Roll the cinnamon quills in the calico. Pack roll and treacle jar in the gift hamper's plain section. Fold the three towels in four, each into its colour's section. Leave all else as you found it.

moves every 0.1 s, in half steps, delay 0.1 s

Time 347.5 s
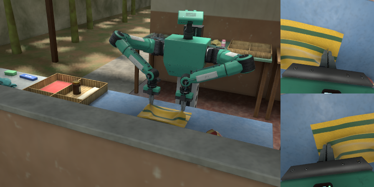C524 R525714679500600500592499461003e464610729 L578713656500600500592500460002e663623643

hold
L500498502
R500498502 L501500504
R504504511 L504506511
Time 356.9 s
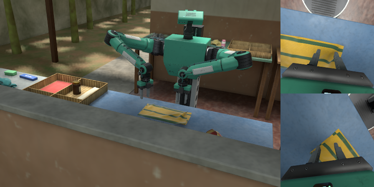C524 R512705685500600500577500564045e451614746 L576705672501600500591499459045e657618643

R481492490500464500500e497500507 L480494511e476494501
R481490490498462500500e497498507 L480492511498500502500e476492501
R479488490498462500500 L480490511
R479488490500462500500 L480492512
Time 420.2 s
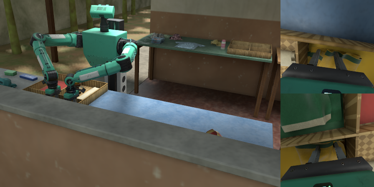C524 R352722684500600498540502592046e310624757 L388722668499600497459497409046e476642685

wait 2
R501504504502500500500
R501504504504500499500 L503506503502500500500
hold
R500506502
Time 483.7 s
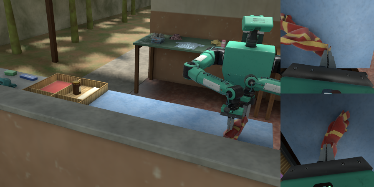C524 R628694571503600498414503551003e584639656 L661693607494599489568512572002e753652591

R484466510502530502500 L510466508509512494500
R482464510500530502500 L510466508507512494500
R480464511501530504500 L511468506507512494500
R480464511503530503500 L511468506507512494500e505468497
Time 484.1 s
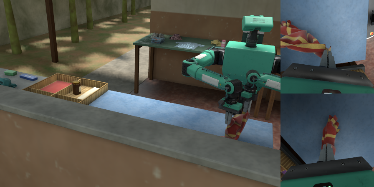C524 R624686573501600499428501569003e582636658 L663686608498600496575504566002e753649590

R484462510502530502500e498476502 L512468508507512496500e507454496
R488456521500526502500 L513462505505516497500e512460497
R493452532500522502500 L517456504502518500500e512472499
R498454537500520500500 L517456504500520500500e513464501
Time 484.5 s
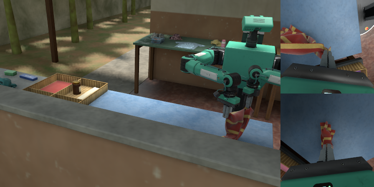C524 R621678577499600500443500582003e579630660 L666678609499600500582501557002e755640590

R500452537500518500500 L517452502500520500500e515450503
R495454536502518500500 L517454504500520498500e515460503
R493454534502520500500 L517454504500520500500e513472503
R493452534500520500500 L517454504500520500500e515464505
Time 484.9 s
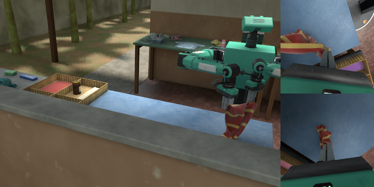C524 R620668585499600500456499590003e574625665 L669668609499600499590501544002e759631591

R496454538500520500500 L517454504500520500500e516454507
R496454538500520500500 L517452502500520500500e514462507
R497452535500520500500 L517450502500518500500e511472506
R497452535502520500500 L517450502500520498500e512466508
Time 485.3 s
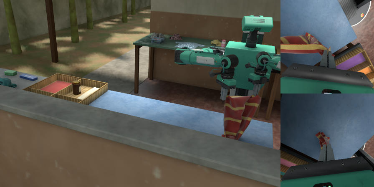C524 R619658592499600500470500595003e570620670 L673658609499600500595501530002e763622592

R498452537502520500500 L515450505500520500500e513456512
R503460544502518500500 L516456509502518500500e512468510
R511462549504518499500e493466522 L515460511504518499500e510482506
R513464550506518501500e495454524 L513464512506518499500e510478508
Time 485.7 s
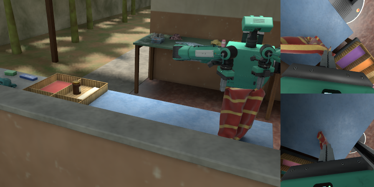C524 R620649601499600502484498599003e568614675 L676648611500600501599500516002e766615594

R513462548506518501500e496462521 L515464513506518499500e512468510
R513462548506518499500e496466519 L514464515506518501500e510474508
R513462550506518499500e498456527 L513464514506518501500e508484507
R511460553506518501500e498458527 L513462514506518499500e506478509
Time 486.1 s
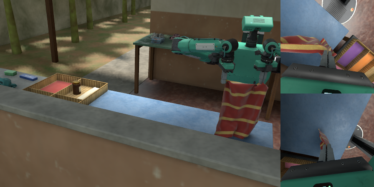C524 R623641612500600506497494600003e566604681 L679641613500600506600500502002e768609596

R513460552506518501500e497472523 L513462514504518499500e507470513
R513462552506518499500e496478521 L511464514504518499500e506474511
R513464552506518499500e500468527 L513464514506518501500e507474513
R511464551506518499500e503456532 L513464514506518501500e509470514
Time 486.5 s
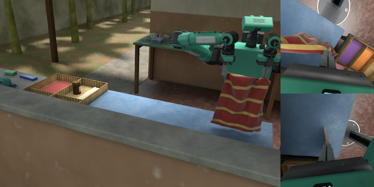C524 R625633623501600510511490599003e566597687 L682633616501600510599500488002e770602599

R513460548506518501500e502462530 L515464513504518499500e506478511
R513460548506518501500e501474522 L515464513504518499500e501488506
R509466543506518499500 L512466510504518499500e502484508
R506478527504512499500 L508478507504512499500e502486508
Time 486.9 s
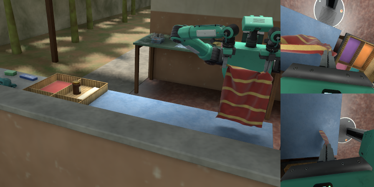C524 R628625633503599514525486596003e566590694 L685625618503599513597500475002e772597602

hold
L500498502500500500500
hold
hold
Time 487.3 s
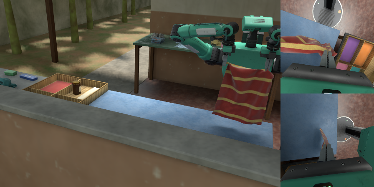C524 R628624634503599514526485595003e566590694 L685625618503599514596500473002e772597602

hold
L501498504
L501498504
hold
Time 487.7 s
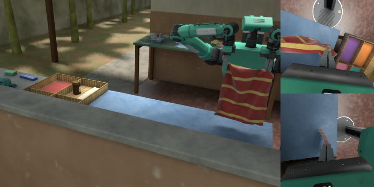C524 R628624634503599514526485595003e566590694 L685624618503599514596500473002e772597602

hold
hold
hold
hold
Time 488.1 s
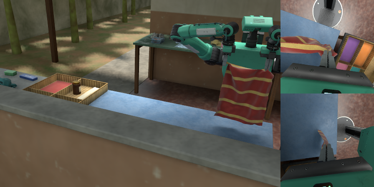C524 R628624634503599514526485595003e566590694 L685624618503599514596500473002e772596602

hold
hold
hold
hold
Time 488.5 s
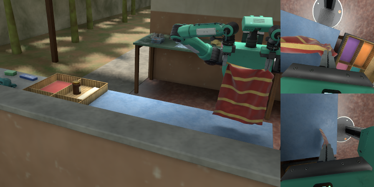C524 R628624634503599514526485595003e566590694 L685624618503599514596500473002e772596602

hold
hold
hold
hold
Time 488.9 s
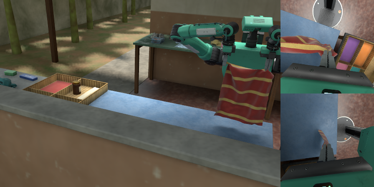C524 R628624634503599514526485595003e566590694 L685624618503599514596500473002e772596602

hold
hold
hold
hold
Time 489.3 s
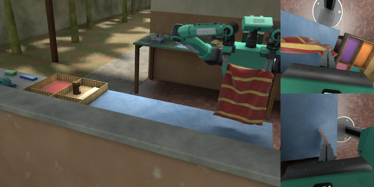C524 R628624634503599514526485595003e566590694 L685624618503599514596500473002e772596602

hold
hold
hold
hold
hold
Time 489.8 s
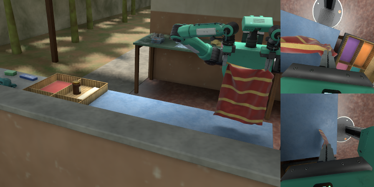C524 R628624634503599514526485595003e566590694 L685624618503599514596500473002e772596602

hold
hold
R515498532504502499500 L511500524504502499500
R529498559509506496500 L520500547510506498500
R534498570511506496500e494494518 L527500558511506496500
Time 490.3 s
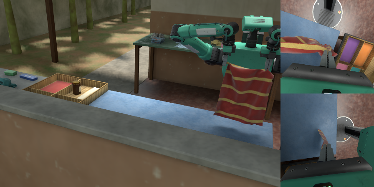C524 R630624638504599516527483595003e565590696 L687625621504599516596501472002e773597602

R532500571513506495500e494494518 L527500560513506495500
R531500569513506495500e493496516 L525498558513506495500
R533500567513506495500e493498514 L524498556513506495500
R531502567513506495500e493498514 L525498558513506495500
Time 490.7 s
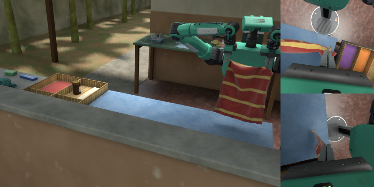C524 R637624653508597525531474592003e564588700 L692625634508597524595500468002e775597603

R531500567513506495500e493498516 L527498558513506495500
R531498567513506495500e495498515 L526498556513506495500
R531498567513506495500e495498515 L526498556513506495500
R531500567511506496500e493498514 L524498556513508495500
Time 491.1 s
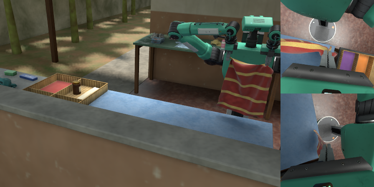C524 R644625667513593533534464587003e563587704 L698625646513593533593500464002e777597603

R528500564511506496500e495498513 L522498553511506496500
R519500539507504496500e495500507 L513498534
hold
hold
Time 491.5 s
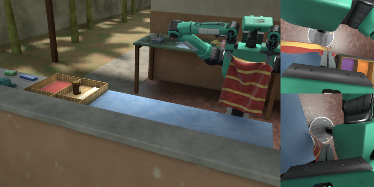C524 R648625678516591538536458584003e562586706 L701624655516591538592500461002e777597603

R500500500
hold
R501498504
hold
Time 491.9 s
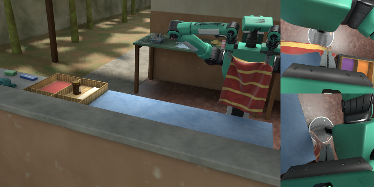C524 R648625677516591539536458583003e562587706 L701625654516591538592500461002e777597603

hold
hold
hold
B500495500
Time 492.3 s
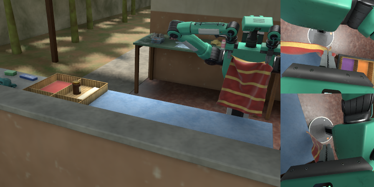C524 R648625677516591539536458583003e562586706 L701625654516591538592500461002e777597603

B499484500
B498472500
B497461500
B496452500
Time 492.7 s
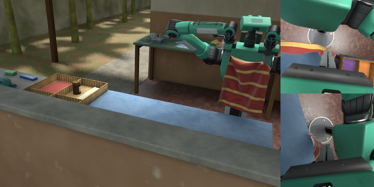C524 R641625681516591539536458583003e552587711 L695625658516591539592501461002e767597609

L497498505500502500500 B495444500
B495439499
B495437499
B495437500
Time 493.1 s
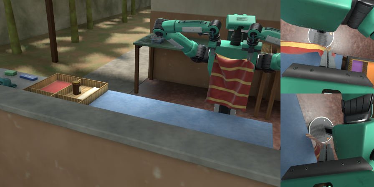C524 R619625693516591539536458583003e529586724 L672625670516591538592500460002e744597621

B495439500
B495442499
B496450499
B497459500
